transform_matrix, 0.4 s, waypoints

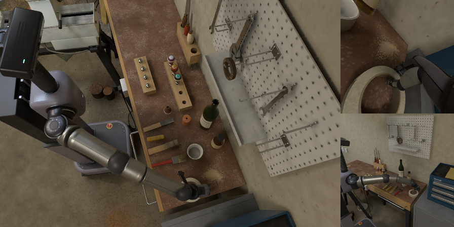R 629 -451 17, 0 0 -100, 100 -2 0, 13, tips 13 23 105, 18 49 105, 3 48 106, -11 44 103. Camera 472 -510 1255, 4 35 -94, 99 -13 0
matrix: 0.023 1.000 -0.001 0.629 1.000 -0.023 0.001 -0.451 0.001 -0.002 -1.000 0.017; gripper: 0.013; thumb: 0.013 0.023 0.105; index: 0.018 0.049 0.105; middle: 0.003 0.048 0.106; ring: -0.011 0.044 0.103

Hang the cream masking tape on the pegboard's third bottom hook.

matrix: 0.023 1.000 -0.002 0.629 1.000 -0.023 0.002 -0.451 0.001 -0.002 -1.000 0.048; gripper: 0.000; thumb: 0.015 0.050 0.095; index: 0.017 0.034 0.100; middle: 0.004 0.042 0.102; ring: -0.010 0.039 0.101
